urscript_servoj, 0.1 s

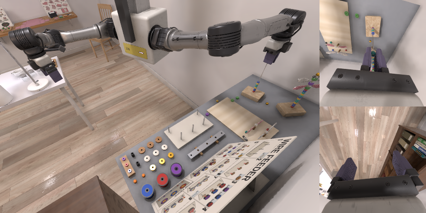R joints 95 21 -72 84 -88 110 -116, 559 -81 1087, 0 0 -100, 0 100 0, 94. L joints 126 59 60 95 72 86 93, -122 716 1037, 0 0 -100, -94 33 0, 12. Torso joints 330. Base. Camera 693 727 1450, -50 -48 -72, -61 79 -10
servoj([1.6497, 0.3693, -1.2503, 1.4690, -1.5297, 1.9250, -2.0229]) # right
rq_move(0) # right
servoj([2.2025, 1.0239, 1.0517, 1.6626, 1.2588, 1.5048, 1.6187]) # left
rq_move(224) # left
set_torso([0.330])
set_base([0.000, 0.000, 0.0000])

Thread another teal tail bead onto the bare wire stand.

servoj([2.2010, 1.0250, 1.0591, 1.6649, 1.2611, 1.4987, 1.6176]) # left
rq_move(232) # left
set_base([0.000, 0.000, -0.0002])
